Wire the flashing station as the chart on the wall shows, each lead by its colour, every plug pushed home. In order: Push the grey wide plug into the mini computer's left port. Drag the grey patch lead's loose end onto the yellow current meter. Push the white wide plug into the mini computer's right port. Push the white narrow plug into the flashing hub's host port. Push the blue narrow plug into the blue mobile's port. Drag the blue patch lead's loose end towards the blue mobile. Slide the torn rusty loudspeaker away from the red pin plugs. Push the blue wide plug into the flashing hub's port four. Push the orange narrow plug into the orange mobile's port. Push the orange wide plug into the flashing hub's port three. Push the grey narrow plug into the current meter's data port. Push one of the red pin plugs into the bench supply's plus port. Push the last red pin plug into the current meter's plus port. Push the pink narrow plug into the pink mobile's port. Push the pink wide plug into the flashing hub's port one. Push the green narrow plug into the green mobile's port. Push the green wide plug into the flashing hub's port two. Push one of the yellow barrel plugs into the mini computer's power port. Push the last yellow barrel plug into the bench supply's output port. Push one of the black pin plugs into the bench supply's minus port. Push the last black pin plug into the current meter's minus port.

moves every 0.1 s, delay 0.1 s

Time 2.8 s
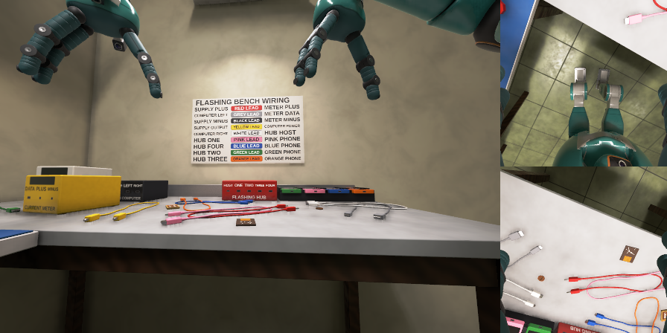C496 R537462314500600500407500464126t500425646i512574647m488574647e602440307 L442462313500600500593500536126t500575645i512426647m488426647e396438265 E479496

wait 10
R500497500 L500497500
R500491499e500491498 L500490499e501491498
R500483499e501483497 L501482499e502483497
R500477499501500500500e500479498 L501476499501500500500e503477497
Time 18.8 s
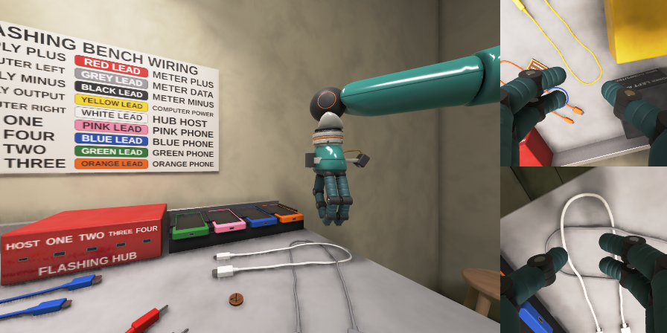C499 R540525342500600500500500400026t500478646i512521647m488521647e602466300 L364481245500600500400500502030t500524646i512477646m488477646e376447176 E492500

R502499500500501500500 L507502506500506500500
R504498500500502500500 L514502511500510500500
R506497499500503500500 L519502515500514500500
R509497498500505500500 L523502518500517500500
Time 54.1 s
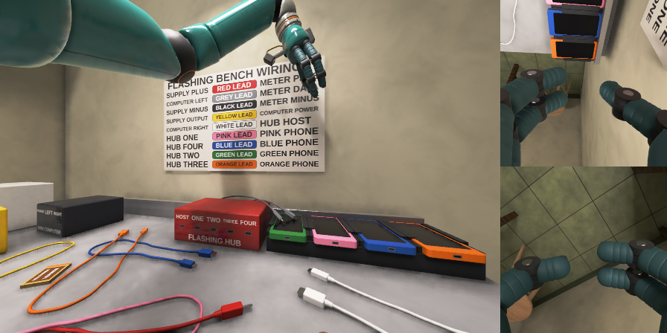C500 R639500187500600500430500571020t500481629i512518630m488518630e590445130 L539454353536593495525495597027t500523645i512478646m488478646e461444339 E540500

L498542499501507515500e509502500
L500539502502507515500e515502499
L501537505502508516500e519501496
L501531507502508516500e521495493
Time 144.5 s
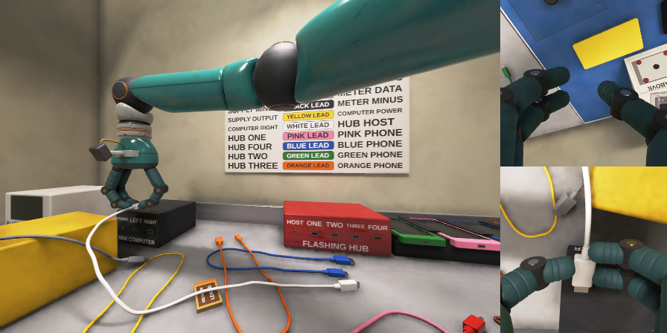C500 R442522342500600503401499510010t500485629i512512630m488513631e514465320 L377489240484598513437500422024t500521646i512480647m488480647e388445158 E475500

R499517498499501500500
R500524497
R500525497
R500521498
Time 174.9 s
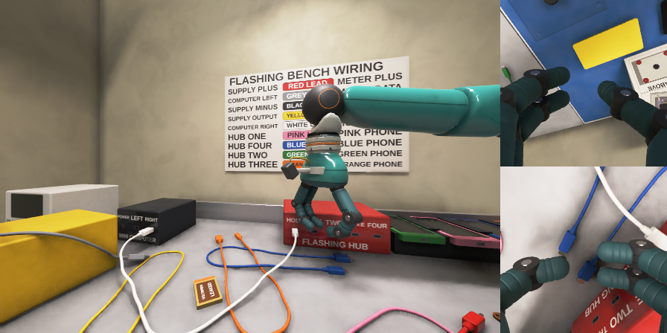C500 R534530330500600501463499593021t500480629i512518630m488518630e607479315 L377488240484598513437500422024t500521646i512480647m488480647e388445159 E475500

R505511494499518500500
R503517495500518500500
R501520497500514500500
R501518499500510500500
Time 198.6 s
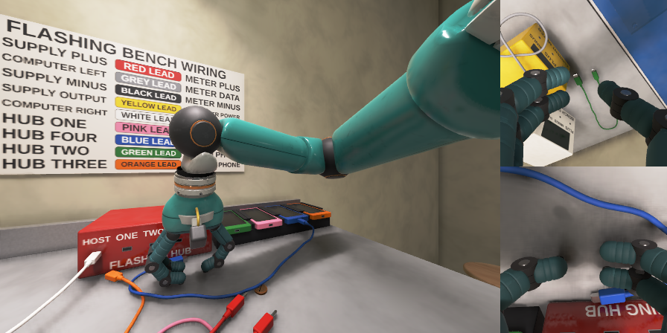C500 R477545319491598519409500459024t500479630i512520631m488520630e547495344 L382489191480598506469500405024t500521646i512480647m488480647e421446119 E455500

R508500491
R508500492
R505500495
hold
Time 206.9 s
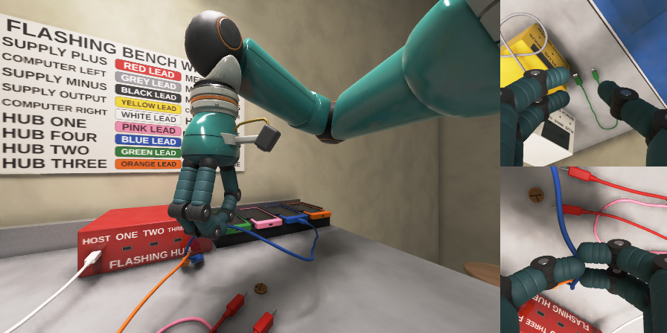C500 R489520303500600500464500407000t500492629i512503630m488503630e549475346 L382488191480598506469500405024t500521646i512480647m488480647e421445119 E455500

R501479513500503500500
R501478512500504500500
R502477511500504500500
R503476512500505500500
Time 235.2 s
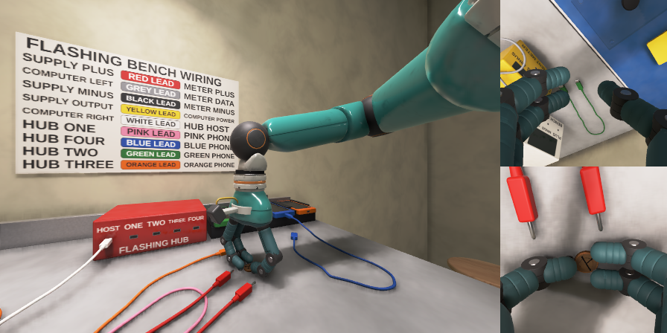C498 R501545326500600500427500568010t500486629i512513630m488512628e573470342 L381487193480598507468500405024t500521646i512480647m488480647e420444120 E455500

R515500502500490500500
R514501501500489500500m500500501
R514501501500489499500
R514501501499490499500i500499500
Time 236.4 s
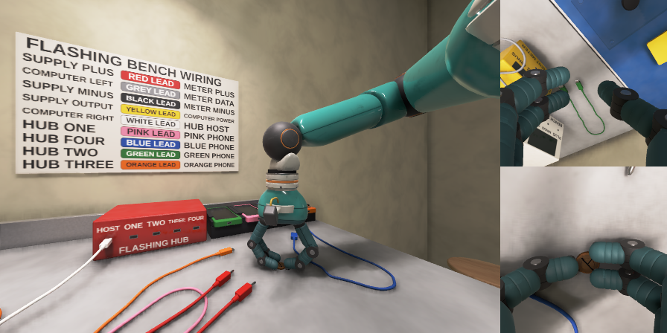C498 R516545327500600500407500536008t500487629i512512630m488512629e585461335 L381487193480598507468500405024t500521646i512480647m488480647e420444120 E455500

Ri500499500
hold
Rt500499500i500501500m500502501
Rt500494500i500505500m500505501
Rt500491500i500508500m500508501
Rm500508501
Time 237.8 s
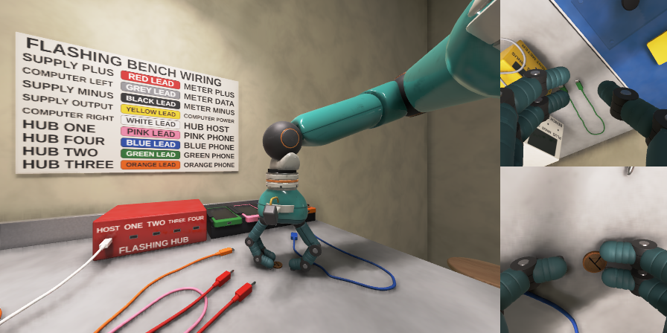C498 R516545327500600500407500536025t500478629i512520631m488522630e585460335 L381487193480598507468500405024t500521646i512480647m488480647e419444121 E455500

hold
hold
R501499501m500502503
R501496501
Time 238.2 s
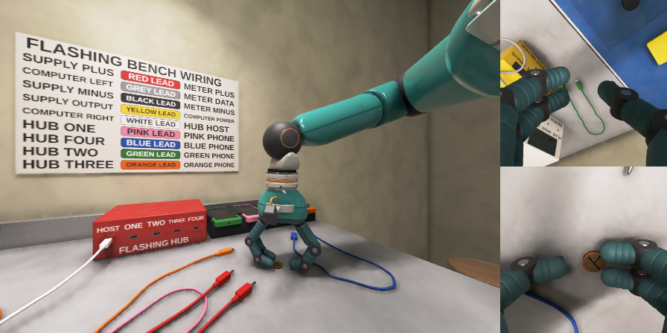C498 R516545327500600500407500536025t500478629i512520631m488521630e585460335 L381487193480598507468500405024t500521646i512480647m488480647e420444121 E455500

R502491502500499500500
R503488506500498500500m500499500
R508490518500495500500m500498498
R514492530500493500500
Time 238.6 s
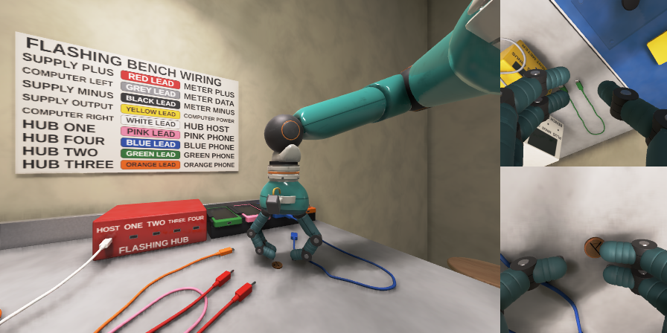C498 R517541330500600500406500534026t500478629i512520631m488523633e587458333 L381487193480598507468500405024t500521646i512480647m488480647e420444120 E455500

R518493538500491500500m500498498
R518493541500490500500
R519497541500491500500
R519502538500492500500
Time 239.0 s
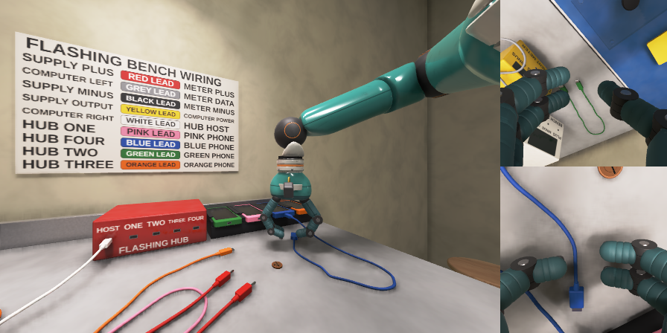C498 R525538346499600500402500521025t500478629i512520631m488521631e592453329 L381487193480598507468500405024t500521646i512480647m488480647e420444120 E455500

R515505530
R509507520500498499500
R504505510
R501502504
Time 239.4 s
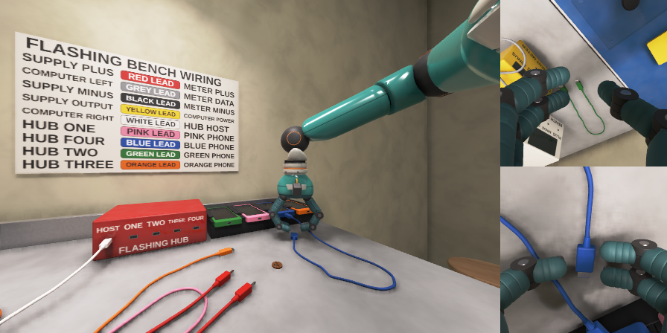C498 R530540358500600499401500515025t500478629i512520631m488521630e593453328 L381487193480598507468500405024t500521646i512480647m488480647e419444120 E455500

hold
hold
R499504499
R498508499501501501500
R498510499
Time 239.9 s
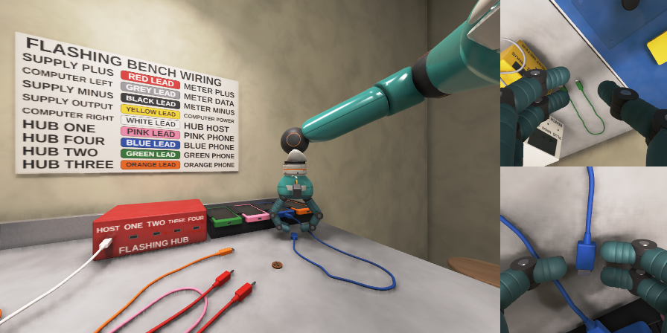C498 R530541358500600500401500515025t500478629i512520631m488521630e592454329 L381487193480598507468500405024t500521646i512480647m488480647e420444120 E455500

R499509500
R499507500
R499505500
R499504500
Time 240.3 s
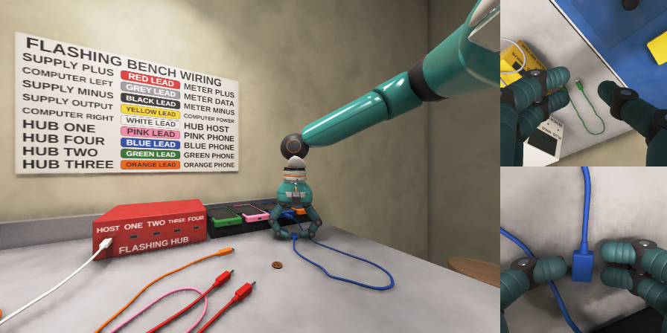C498 R530545358500600500401500516025t500478629i512520631m488521630e591455330 L381487193480598507468500405024t500521646i512480647m488480647e420444120 E455500

R500503501
hold
hold
R501502499t500504500i500496500m500496500
Ri500495500m500495500
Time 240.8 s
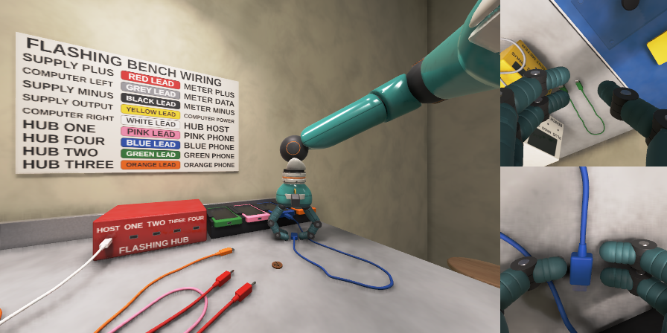C498 R529545358500600500401499516025t500478629i512520630m488521630e591455330 L381487193480598507468500405024t500521646i512480647m488480647e420444121 E455500

R501501499
R501501500t500503501i500496501m500495501
Ri500496500m500495500
Rt500503500i500495500m500495500
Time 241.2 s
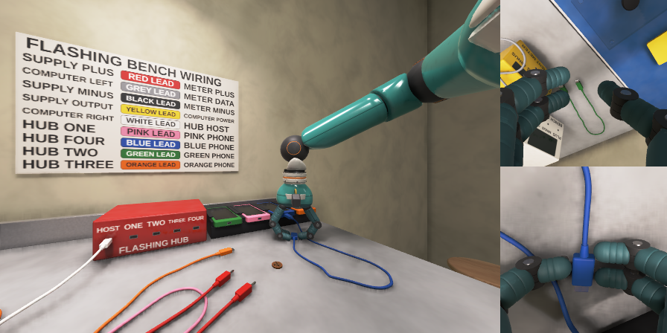C498 R530545358500600500401500516015t500482629i512515630m488515631e591455330 L381487193480598507468500405024t500521646i512480647m488480647e419444121 E455500

Rt500499500i500495500m500495500
Rt500501499i500499499m500499499
Rt500505498i500497498m500496498
Rt500509496i500495497m500494497
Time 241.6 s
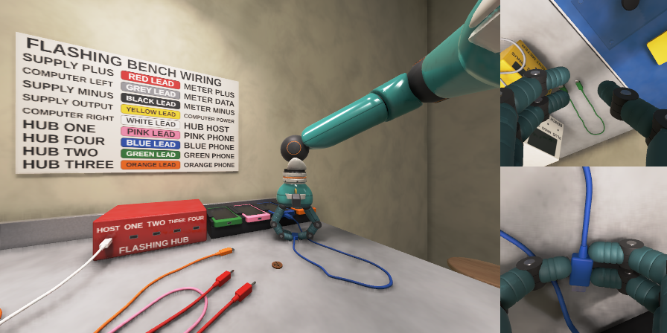C498 R530545358500600500401499516013t500482629i512512631m488512631e591455330 L381487193480598507468500405024t500521646i512480647m488480647e420444121 E455500

hold
R500498500
R499495499t500508496i500495498m500493497
R499492498
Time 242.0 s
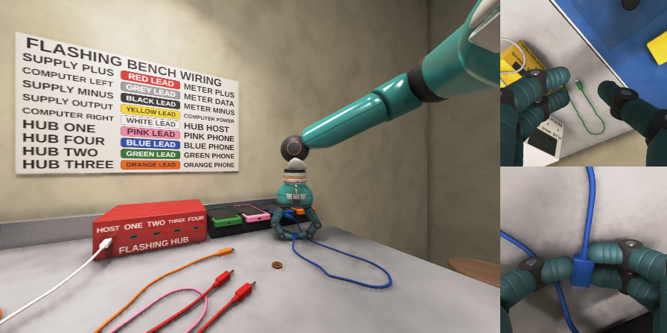C498 R530545358500600500401500516010t500484629i512511630m488512630e591455330 L381487193480598507468500405024t500521646i512480647m488480647e419444121 E455500

R498490497
R497490497
R496491496
R497495497
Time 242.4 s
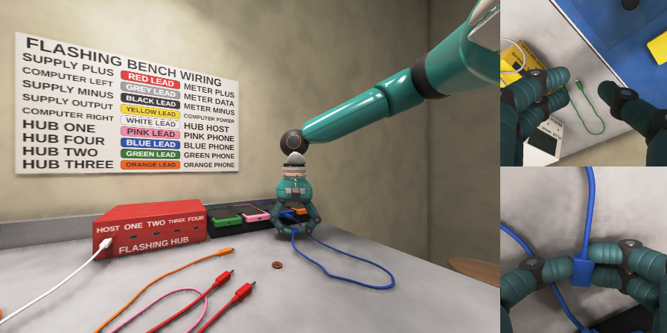C498 R529541357499600500401499516010t500484629i512511630m488512631e592453329 L381487193480598507468500405024t500521646i512480647m488480647e420444120 E455500

hold
R500500500
hold
R500499500
R500496498500498500500
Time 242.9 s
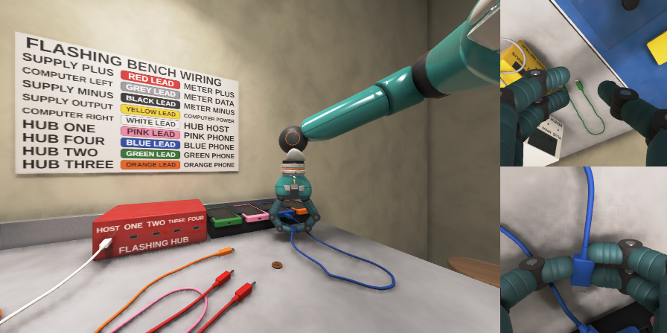C498 R528540356499600500401499516010t500484629i512511630m488512631e592453329 L381487193480598507468500405024t500521646i512480647m488480647e420444120 E455500

R499490494500495500500
R498481489500492500500
R497473485500489500500
R496469482499486499500
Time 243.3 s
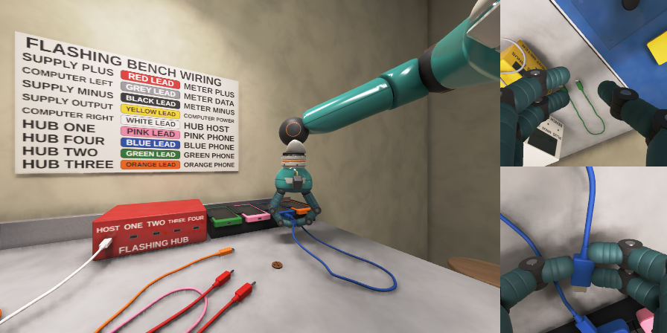C498 R528534353499600500400499507010t500484629i512511630m488512631e593451327 L381487193480598507468500405024t500521646i512480647m488480647e420444120 E455500

R495469481499485499500
R494471479500485500500
R493473476500485500500e504498495
R493474473499485500500
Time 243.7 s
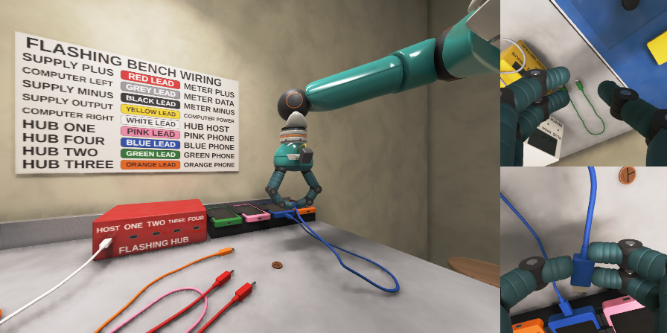C498 R525519342500600500402500481010t500484629i512511630m488512631e596447323 L381487193480598507468500405024t500521646i512480647m488480647e419444121 E455500

R493475473499485500500
R493475474500485500500
R491476474500485500500
R487480475499486499500
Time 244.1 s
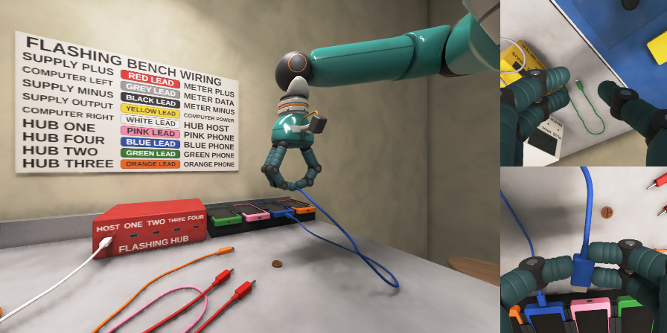C498 R522509332500600501408500462010t500484629i512511630m488512631e596446322 L381486193480598507468500405024t500521646i512480647m488480647e419443121 E455500

R483486477499487499500
R476494479499488500500
R471501481499490500500
R467504482500491500500e458516529
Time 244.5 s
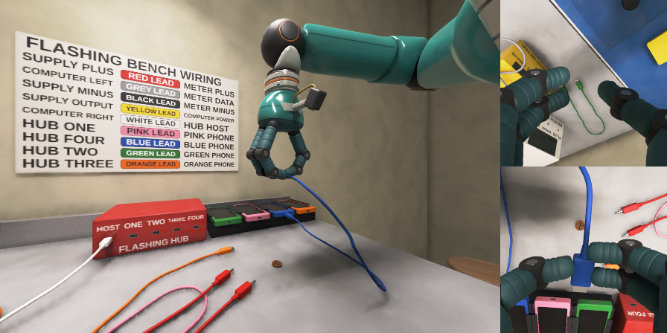C498 R513504322500600500417500445010t500484629i512511630m488512631e589449330 L381486193480598507468500405024t500521646i512480647m488480647e419443121 E455500

R465504484500491500500e455515526
R466506484500491500500
R468509485499493500500
R471511493500496501500
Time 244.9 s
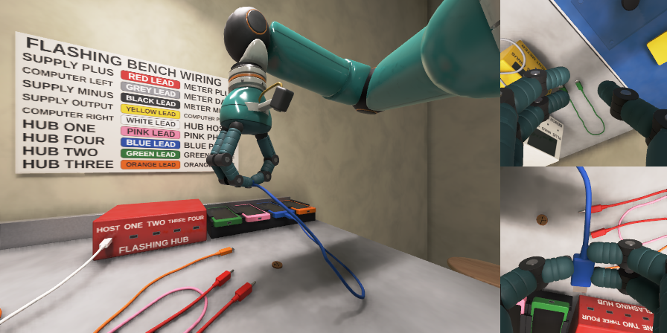C498 R498507315501600500425501434010t500484629i512511630m488512631e569457341 L381487193480598506468500405024t500521646i512480647m488480647e419444121 E455500

R473516502500499501500
R476521511500503501500
R479524517500506501500
R480524519501507501500
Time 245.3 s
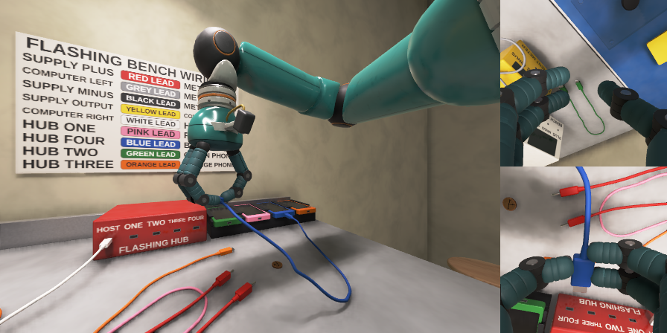C498 R487514317500600500424500435010t500484629i512511630m488512631e556464345 L381487193480598507468500405024t500521646i512480647m488480647e419444121 E455500

R480525519501507500500
R482524520501505500500
R485524523501504501500
R489523526e498508501
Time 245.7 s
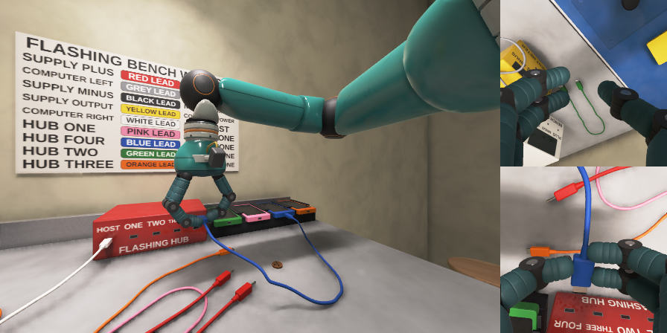C498 R479525326500600500419500442010t500484629i512511630m488512631e551470346 L381487193480598507468500405024t500521646i512480647m488480647e420444120 E455500

R492521527e498506500
R491518526
R491514523
R494511518
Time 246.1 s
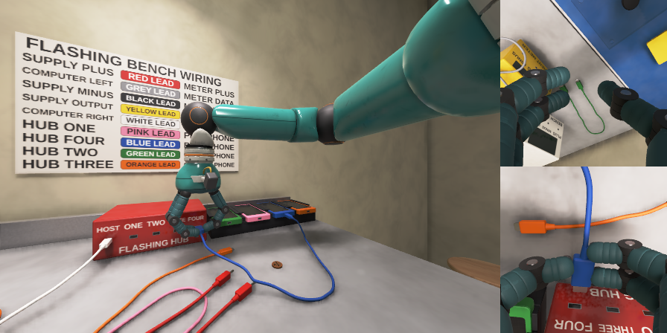C498 R475534337500600501418500443010t500484629i512511630m488512631e549474346 L381487193480598507468500405024t500521646i512480647m488480647e420444120 E455500

R494505513
R496502507
R497501504
hold
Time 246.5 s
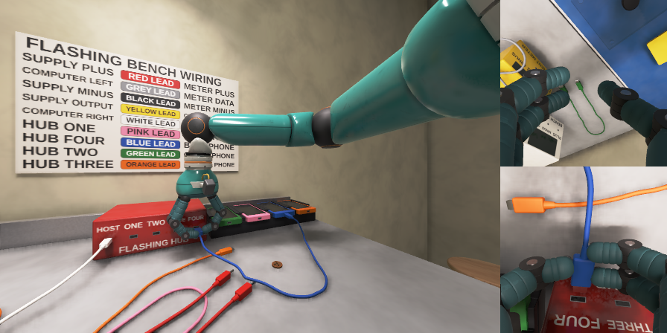C498 R473536342500600501418500443010t500484629i512511630m488512631e547476346 L381487193480598507468500405024t500521646i512480647m488480647e419444120 E455500

hold
hold
R500500501500501501500
R499500502499501502500
R499500502
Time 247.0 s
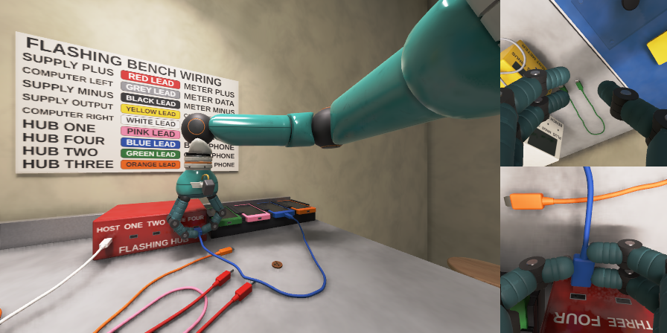C498 R472536343498600501417499444010t500484629i512511630m488512631e547476346 L381487193480598507468500405024t500521646i512480647m488480647e419444121 E455500

R499500502
hold
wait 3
R500499501
R499499502
